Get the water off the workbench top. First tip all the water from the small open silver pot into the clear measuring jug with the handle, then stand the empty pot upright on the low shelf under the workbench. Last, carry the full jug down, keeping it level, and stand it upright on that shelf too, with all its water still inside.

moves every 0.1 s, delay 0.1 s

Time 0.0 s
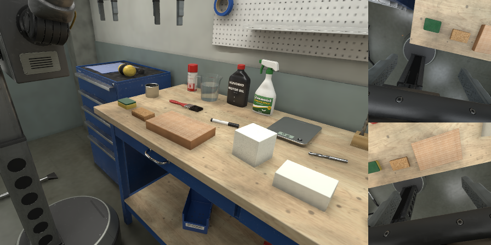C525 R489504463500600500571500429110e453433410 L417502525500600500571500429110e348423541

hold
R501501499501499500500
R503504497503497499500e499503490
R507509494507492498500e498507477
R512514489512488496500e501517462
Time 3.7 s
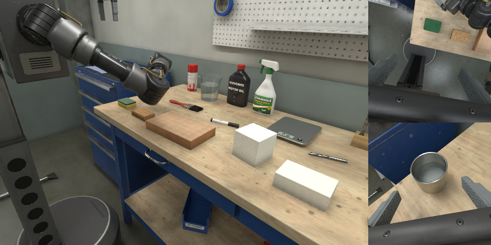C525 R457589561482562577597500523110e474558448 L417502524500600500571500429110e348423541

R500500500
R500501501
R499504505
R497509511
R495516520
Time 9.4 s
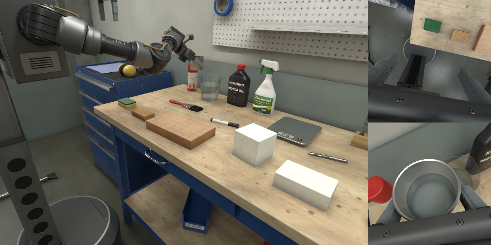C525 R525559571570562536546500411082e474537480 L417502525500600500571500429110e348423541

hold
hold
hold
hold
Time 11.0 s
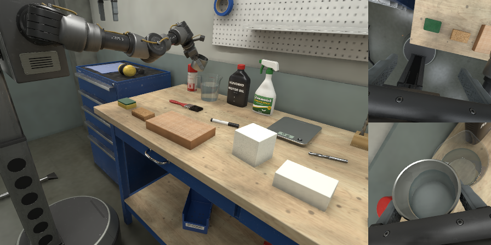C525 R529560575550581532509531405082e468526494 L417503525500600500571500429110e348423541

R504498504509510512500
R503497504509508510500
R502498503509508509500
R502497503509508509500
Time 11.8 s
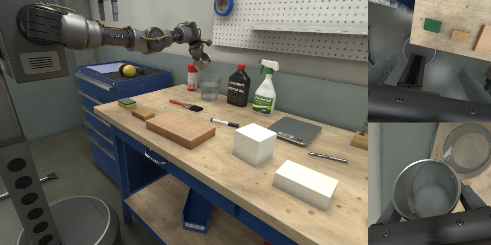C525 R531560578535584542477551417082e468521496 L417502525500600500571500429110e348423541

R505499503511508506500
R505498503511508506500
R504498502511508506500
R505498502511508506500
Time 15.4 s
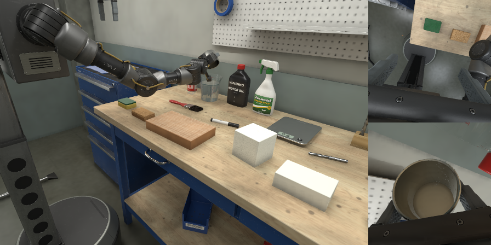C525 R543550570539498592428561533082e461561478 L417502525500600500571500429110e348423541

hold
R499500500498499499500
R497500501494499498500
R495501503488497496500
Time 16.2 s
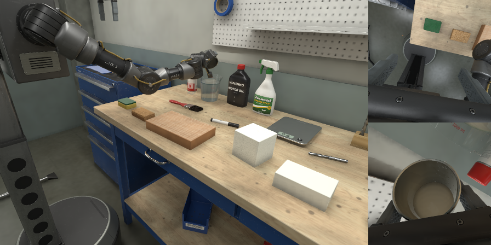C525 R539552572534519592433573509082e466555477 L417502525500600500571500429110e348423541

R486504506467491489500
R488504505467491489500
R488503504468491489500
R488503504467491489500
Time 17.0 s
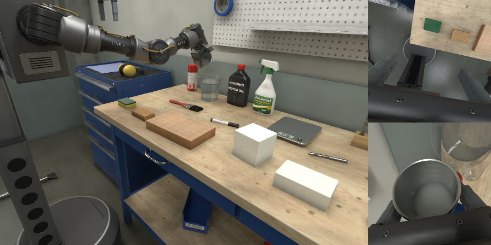C525 R531554574532575557464566434082e473528487 L417502525500600500571500429110e348423541

R509512450485479479500
R514517436490476478500
R515517433492474478500
R514517433492474478500
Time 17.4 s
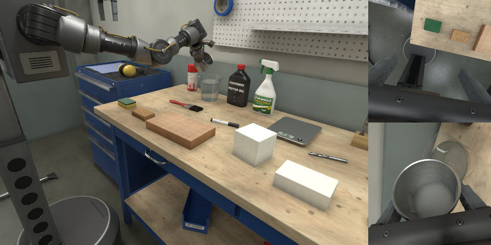C525 R534559556539576551502555417082e479538470 L417502525500600500571500429110e348423541

R513516435492474478500
R512516436492474478500
R512515436492474478500
R513516434492474477500
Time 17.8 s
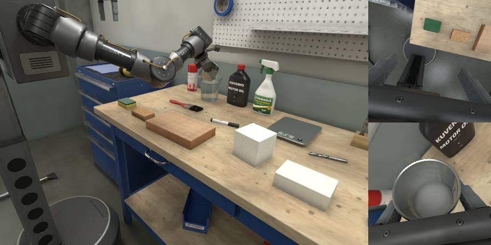C525 R539565532542570557544539419082e481547443 L417502525500600500571500429110e348423541

R512516433493474477500
R505515433493475479500
R495514433494476481500
R480512435495479484500
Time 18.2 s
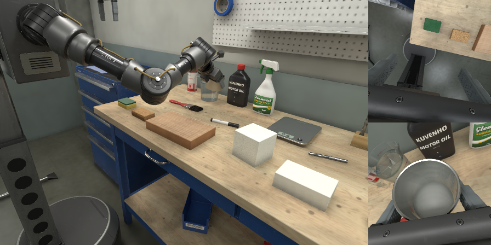C525 R543571509542564564574517435082e479550421 L417503524500600500571500429110e348423541

R467511438497482489500
R456509444498486494500
R449507449499489497500e463495437
R446506454500491499500e459501446
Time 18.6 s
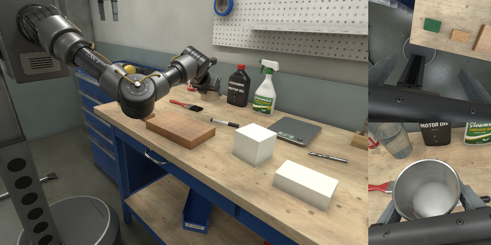C525 R530575483535561571590500456082e466548386 L417502524500600500571500429110e348423541

R446506455500493500500e455506453
R445507454500493501500
R444507453500493501500
R443507452500493501500
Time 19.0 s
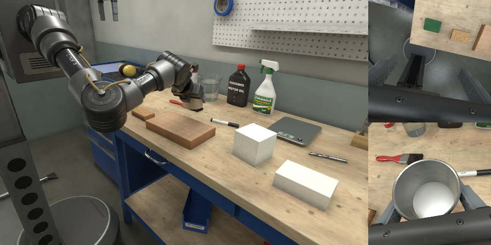C525 R509577466527561574594499466082e448551369 L417502525500600500571500429110e348423541

R443507451500493501500
R442507450500492501500
R442508451500492501500
R442510452500493501500
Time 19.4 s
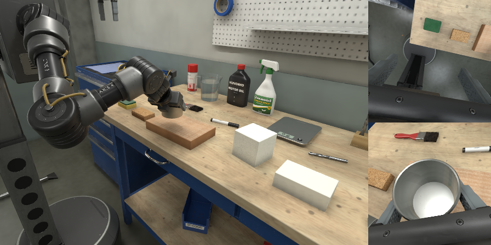C525 R488580447520561577597499476082e424554358 L417502524500600500571500429110e348423541

R442514454500494501500
R444525461500495501500
R447538470500496501500
R454550482
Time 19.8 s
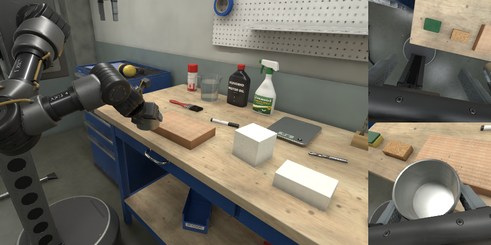C525 R467586431513561578599499484082e400554353 L417502524500600500571500429110e348423541

R462554493500499501500
R473546499
R483533500
R492517500
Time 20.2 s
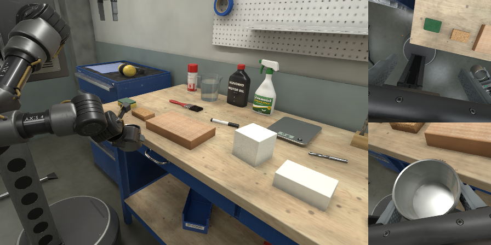C525 R453605428511561579599500486082e386560358 L417502525500600500571500429110e348423541

R496507500
hold
hold
hold
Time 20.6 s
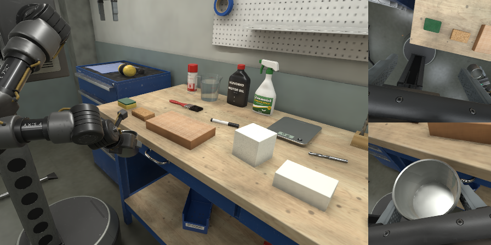C525 R452608428511561578599500486082e385561358 L417502524500600500571500429110e348423541

R500500500
R500503500 L500503500
R500507500e499510502 L500507500e500507500
R500512501e499516501 L500513500e500513500
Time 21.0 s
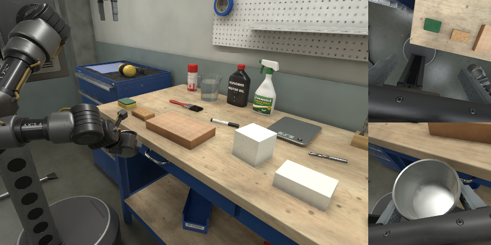C525 R452608428511561578599500486082e385562359 L417503524500600500571500429110e349424541

R500517501e499520500 L500517500e499519499
R500521500e500521500 L500521500e500522500
R500525500e499524501 L500525500e501524501
R500528500e499525501 L499528500e501525502
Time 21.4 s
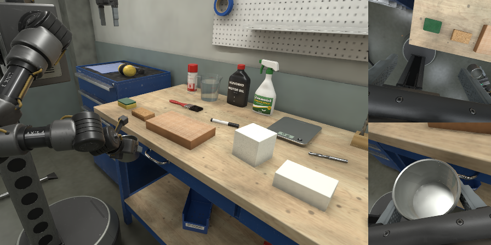C525 R452615428511561578599500486082e385570359 L417510524500600500571500429110e349432541

R500527500e499525501 L499527501e501524501
R500525500e500524500 L500525501e500524501
R500524500e499524500 L500524500e500524500
R500524500e499524500 L500525500e500524500
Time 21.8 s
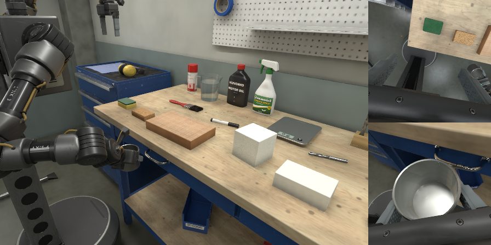C525 R452626428511561578599500486082e385579359 L417520525500600500571500429110e349441542

R500523500e499524500 L499524500e500524500
R500522500e499523500 L500523500e500524500
R499524500e499523500 L500523500e500524500
R499523500e499523500 L500523500e500524500
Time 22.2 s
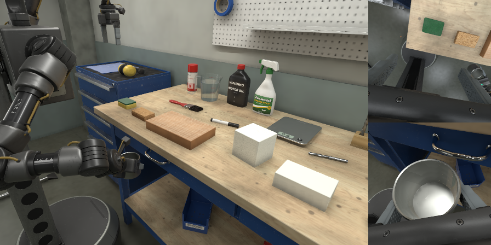C525 R452635428511561578599500486082e385588359 L417530524500600500571500429110e349450542

R500522500e499523500 L499523500e499523500
R500523500e500523500 L499524500e500523500
R500523500e500523500 L500523501e500523500
R500523500e500523500 L500522501e500523500
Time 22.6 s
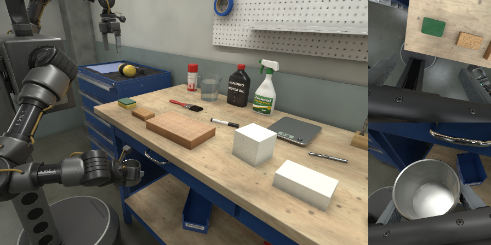C525 R452644428511561578599500486082e385597359 L417539524500600500571500429110e349459542

R500521500e500522500 L500521500e499523500
R500523500e499523500 L499523500e500523500
R500522500e499523500 L500523500e500523500
R500523500e499523500 L500524500e500523500
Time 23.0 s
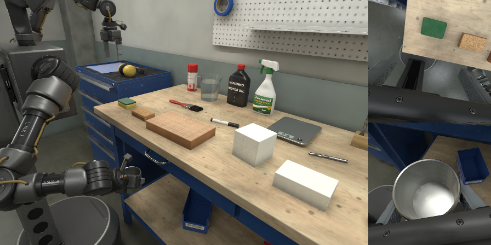C525 R452653427511561578599500486082e385606359 L417547524500600500571500429110e349468542

R500521501e499522499 L500522500e500523499
R499524500e499523500 L499523500e500524500
R500523500e499524500 L499523500e500524500
R500524500e499524500 L500524500e500524500
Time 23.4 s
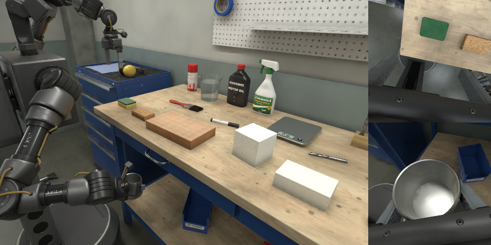C525 R452661428511561578599500486082e385615359 L417556524500600500571500429110e349477542

R500523500e500523500 L500523500e500524500
R500524500e499523500 L500523500e500524500
R500523500e499523500 L500523500e500523500
R500522500e500523500 L500523501e500523499
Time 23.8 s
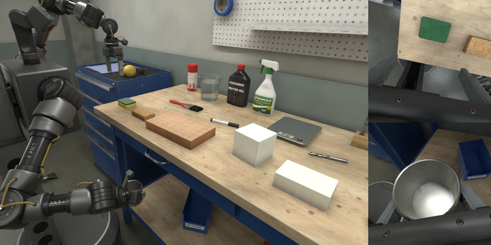C525 R452670428511561578599500486082e385624359 L417565524500600500571500429110e349486542

R500520500e499522499 L500521501e499522499
R500516500e500521498 L500517500e498521498
R500512500e499516498 L499512500e498517498
R500507500e500510499 L499507500e498510499
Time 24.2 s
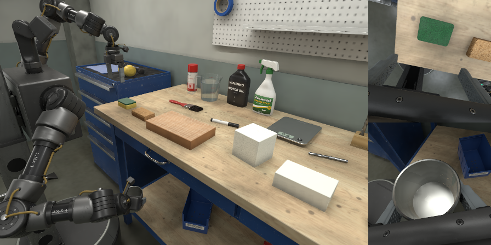C525 R452678428511561578599500486082e385632359 L417573525500600500571500429110e348494541

Re499503500
hold
hold
L500501500
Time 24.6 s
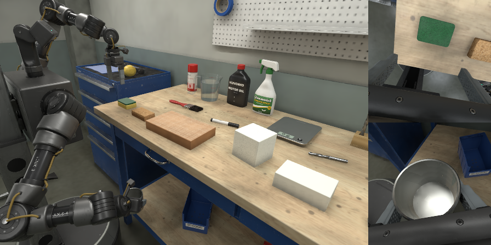C525 R452679428511561578599500486082e385633359 L417574525500600500571500429110e348494541

hold
R500501501
R501505504
R504512508
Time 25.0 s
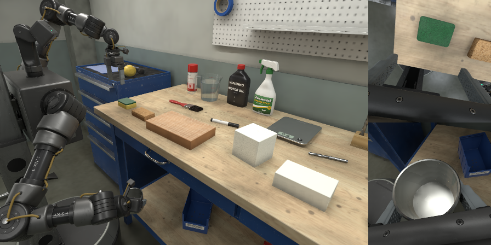C525 R452679428511561578599500486082e386633359 L417574525500600500571500429110e348494541

R509525516
R514538525
R518550533
R520557537
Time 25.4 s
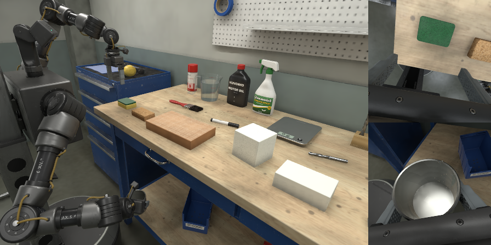C525 R455687433511561579599500486082e389639363 L417574524500600500571500429110e348494541

R522560539500501500500
R522561540499502500500
R522561540499505500500
R521560541499509499500e510533550
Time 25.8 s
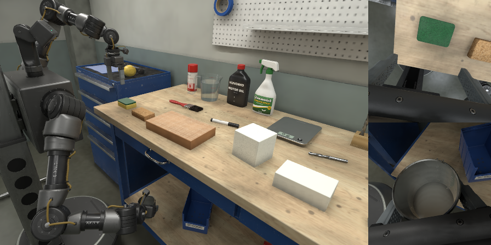C525 R464713450512561579599501485082e401655381 L417574524500600500571500429110e348494541

R521559542499514499500e500533555
R521558543499519500500
R521556542499524500500
R520554541499529500500
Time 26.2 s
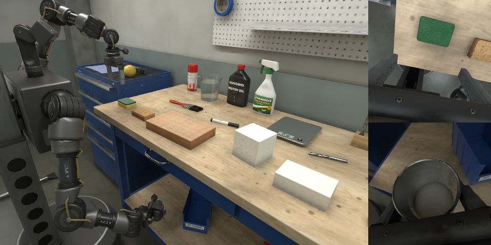C525 R471733464524561576595500470082e401664396 L417574524500600500571500429110e348494541

R516550536499528500500
R513543528499524500500
R509537517499516500500
R505533509499509500500
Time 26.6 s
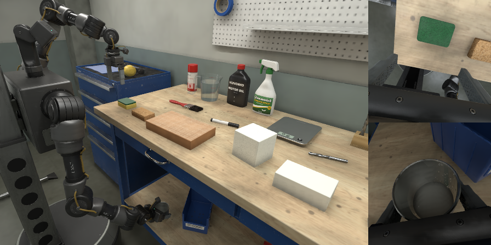C525 R478754480549561563579500438082e399672424 L417574525500600500571500429110e348494541

R502528502
R500523500
R500514499
hold
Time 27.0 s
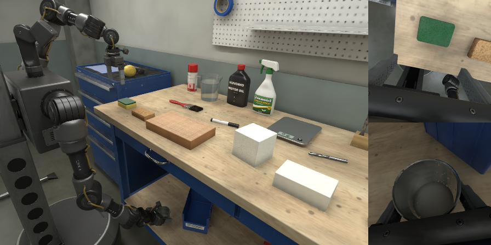C525 R479764481552561560576500435082e406672429 L417574525500600500571500429110e348494541

hold
hold
R500500500
R500503500
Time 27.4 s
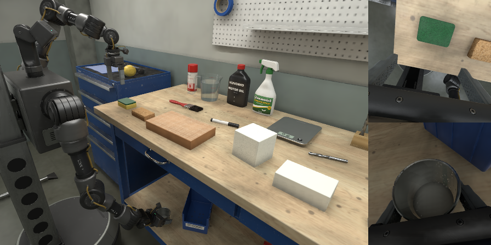C525 R479765481552561559576500434082e407671429 L417574525500600500571500429110e348494541

R500505500
R500506500
R500506500
R500507499
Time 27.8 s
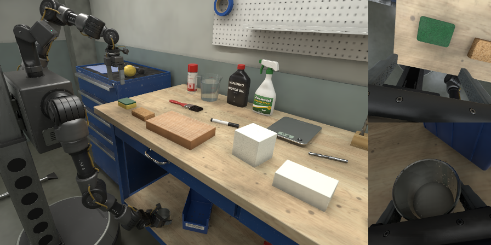C525 R479767481552561560575500434082e410671430 L417574525500600500571500429110e348494541

R500507500
R500500500
hold
hold
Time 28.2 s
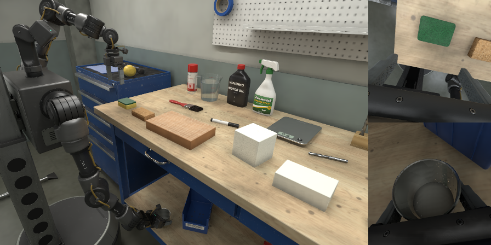C525 R479767481552561560576500434082e410671430 L416574525500600500571500429110e348494541

hold
R500500500
hold
R500500500500500500528
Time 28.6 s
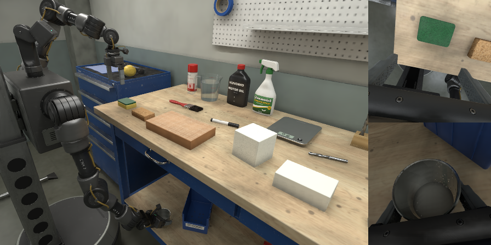C525 R479767481552561560576500434082e410671430 L417574525500600500571500429110e348494541

hold
hold
hold
hold
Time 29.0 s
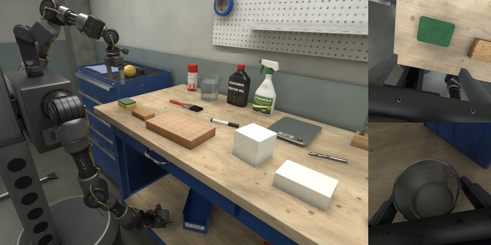C525 R479767481552561560576500434110e410671430 L417574525500600500571500429110e348494541

hold
R499498498
R495495495
R491490490
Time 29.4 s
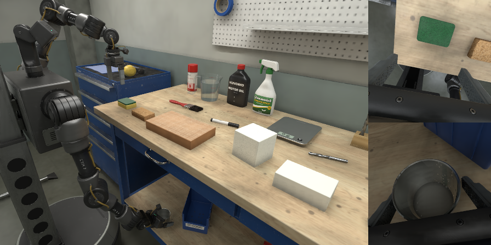C525 R479767481552561560575500434110e408671429 L417574525500600500571500429110e348494541

R485484483
R480476477
R474469470
R474463465501498500500
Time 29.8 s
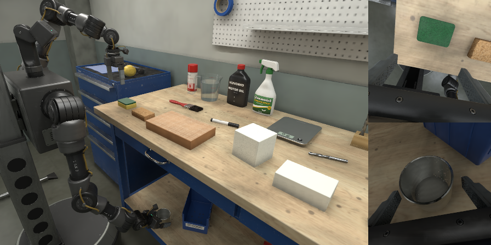C525 R474761475552562559575500434110e398671423 L417574525500600500571500429110e348494541

R478456457501494500500
R484450452501489499500
R487446449500486499500
R487445449500485500500
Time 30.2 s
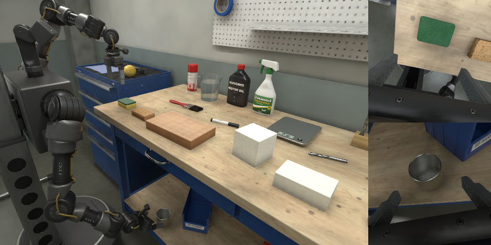C525 R466745460548561563579500439110e383667405 L417574525500600500571500429110e348494541

R488444450501485500500e500469440
R489443452501486500500
R490441453501486500500
R490441456501487500500
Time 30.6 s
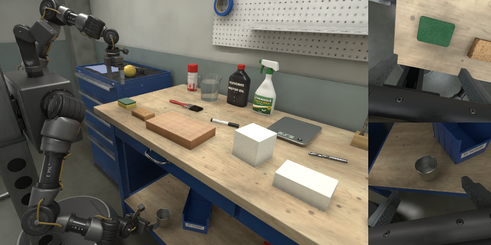C525 R461722439534562571590500457110e382651377 L417574525500600500571500429110e348495541

R491446461501489500500
R492454469501491500500
R495467478501493500500
R497480487501495500500
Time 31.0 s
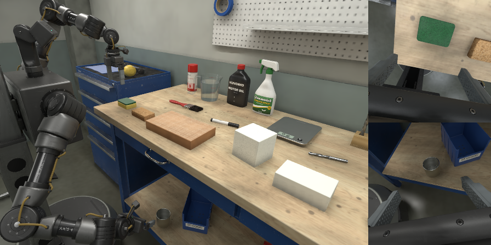C525 R458704426525562575595499468110e383640365 L417574524500600500571500429110e348494541

R499490494
hold
hold
hold
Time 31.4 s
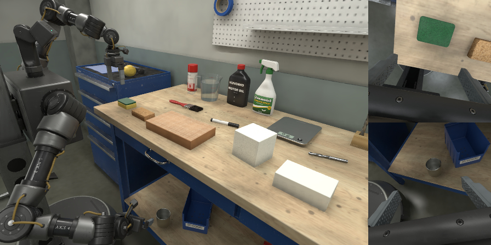C525 R457699422522561576596500472110e384636361 L417574525500600500571500429110e348494541

hold
R500499500 L500499500
R500496500e500498502 L500496500e500496500
R500492500e500494502 L500492500e500492500
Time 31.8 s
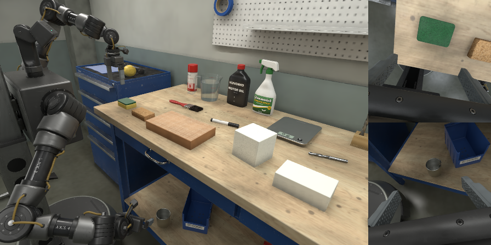C525 R457699422522561576596500472110e384636361 L417574524500600500571500429110e348494541

R500488500e500489501 L500488500e500487500
R500485500e500485500 L499485500e500484501
R500481500e500481500 L499481500e500481501
R500477500e500478500 L500477500e500478500
